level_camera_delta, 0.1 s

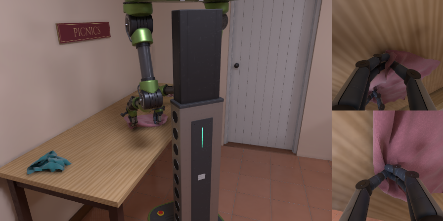R -90 705 1693, -16 97 20, -42 -25 87, 0, tips 0 -2 145, 12 2 146, -12 8 148. L -257 679 1616, -5 96 27, -56 -25 79, 0, tips 0 5 146, 12 -4 147, -12 -6 148. Base. Camera 726, -1 34 94, 100 3 0

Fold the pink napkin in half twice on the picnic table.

R510502503499500499500t500520488i500486493m500481491 L500500500t500478488i500517492m500519490 B500500500
